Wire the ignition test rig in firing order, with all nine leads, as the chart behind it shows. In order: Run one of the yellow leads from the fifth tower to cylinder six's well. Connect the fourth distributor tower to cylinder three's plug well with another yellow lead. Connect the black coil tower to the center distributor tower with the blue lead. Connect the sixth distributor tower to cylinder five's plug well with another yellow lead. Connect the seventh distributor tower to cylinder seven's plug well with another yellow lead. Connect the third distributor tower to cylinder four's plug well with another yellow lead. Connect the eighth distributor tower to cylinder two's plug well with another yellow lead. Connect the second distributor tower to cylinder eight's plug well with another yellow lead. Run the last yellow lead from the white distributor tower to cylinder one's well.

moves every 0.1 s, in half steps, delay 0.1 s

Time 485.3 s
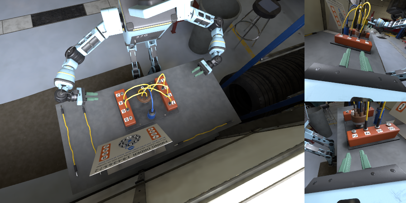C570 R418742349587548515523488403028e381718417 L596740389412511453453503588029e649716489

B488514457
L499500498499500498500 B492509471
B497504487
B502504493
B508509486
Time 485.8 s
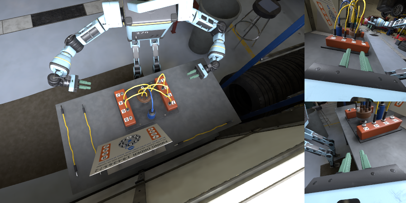C570 R408742362588548506514488402028e378718434 L589740385408511462462504592029e652716480

B515515473
B521521461
B525527452
B528530447
B530532443
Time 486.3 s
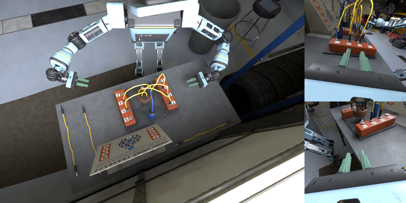C570 R402742369588548493499488401028e383718444 L584740364404511476476504597029e661716448

B531532441
B531531443
B528528448
B524524456
B519520464
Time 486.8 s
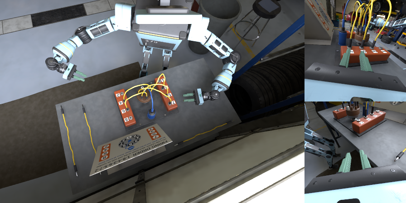C570 R396742379584548475478488403028e393718456 L573740337401511496496504600029e665716404

B513514474
B507508486
L499498503500500500500
hold
hold
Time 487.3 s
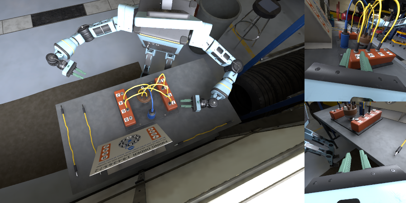C570 R394742382583548471474488404028e395718459 L570740331401511501501504600029e665716393

hold
hold
hold
hold
R538498499505496497500 L519506485503504491500
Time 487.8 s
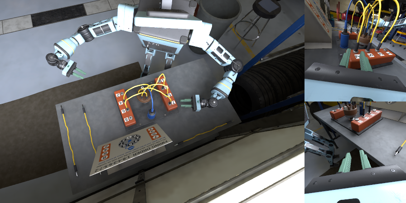C570 R394742382583548471474488404028e395718459 L570740331401511501501504600029e665716394

R577496496510494493500 L538514467505508479500
R606496496514492493500 L556516457507508471500
R621496497518492490500 L565518461507506464500
R631494498517494489500 L571514462507502461500
R631492498517494489500 L570510464508500458500
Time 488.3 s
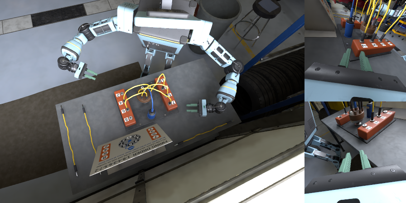C570 R423741380588544483480502402028e396720464 L585744321408537508507496600029e663711388

R629490497515496490500 L570510467507500457500
R629490497514496488500 L572510471507498457500
R630490499515498487500 L574510474507494457500
R629490502515498487500 L575510476504494456500
R629488504514500488500e513526477 L577508479504494456500
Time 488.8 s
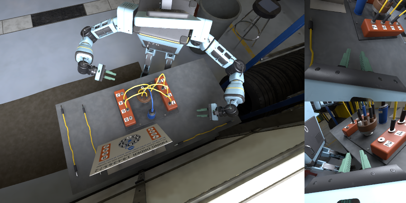C570 R458739380593537492484518403028e399727461 L605747313429570509500488599029e661705384

R630488506514500488500 L580506482504492456500e497472488
R629490509514500488500 L580504482502492457500
R628492510515502490500 L577504482504492459500
R627490513515504490500 L575506483504492459500
R628488514514504488500 L576506484504492459500
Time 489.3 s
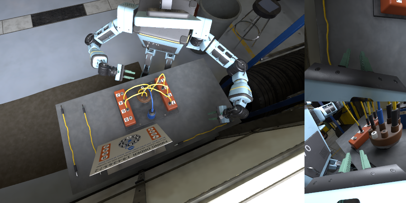C570 R493736383596528496486533407028e405736452 L627748308461592507488487598029e659700380

R627488513512504489500 L575508485504492459500
R627490508513504491500 L575508483504492456500
R630490506515506490500 L580506482503492452500
R633488507515508490500 L581504481505490451500
R632488512515508490500 L580504482505490451500
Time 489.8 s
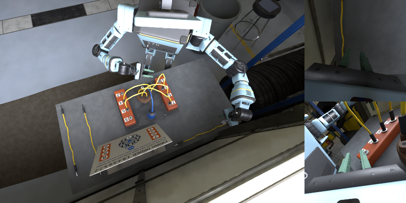C570 R529733385598520495486546413028e419747436 L648749304502600510474491596029e654697375

R627490516515508490500 L574504484503490452500
R622490516513510491500 L564508488502492457500
R615490513510510493500 L550514492502494467500
R596492510509512496500 L534520496501498480500
R567494503508512497500 L520522501500500490500
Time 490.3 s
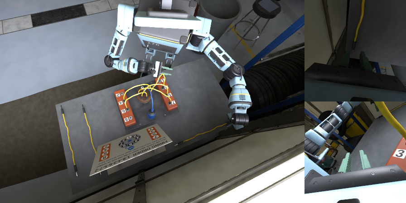C570 R560730389598513489483557420028e443757425 L664752301533593513465499594029e649697371

R536496500506508498500 L508516502
hold
R500500500
hold
L500504500
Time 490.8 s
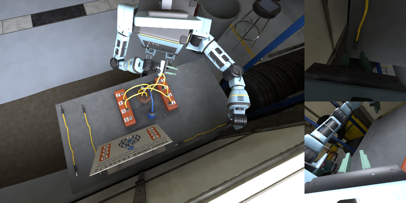C570 R564730389598513486481559422028e449760425 L665754301535593513466500594029e649698371

L508524502500498500500
L515544504500496500500
L521552505
L521550505
L513540505
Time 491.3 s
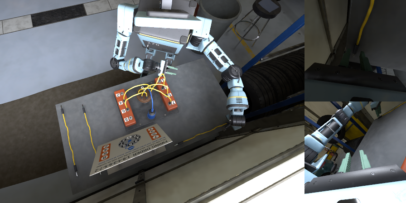C570 R564730389598513486481559422028e449760425 L669764302535593514464499593029e648702371

L508526504498500501471
L504512502
hold
hold
R496498501496498498500
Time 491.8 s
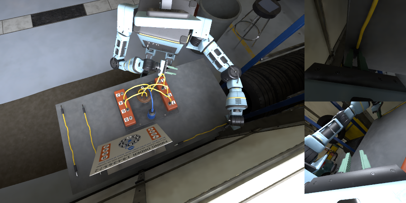C570 R564730389598513486481559422028e449760425 L670768302534593513464500593014e649704371

R475480510479496490500 L501498502500498500500
R451456517460494481500 L501492504501496502500
R435422503447498475500 L500488510504494502500
R429394485439504474500e426446487 L496486515504490502500
R434382470439508481500 L495488521505488504500
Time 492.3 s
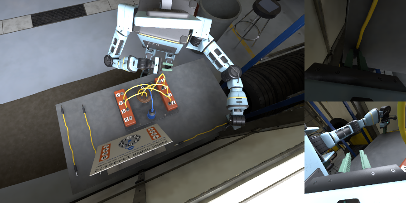C570 R551714390599491486489528404028e433752425 L670765305533593517459498591014e649703372

R441380460442508489500 L495490525506486505500
R452382450448506499500 L493492532507486507500
R457384440456506506500 L489492537508486509500
R461394432465502516500 L488492539508488509500
R463406424476500526500 L488494542508490509500
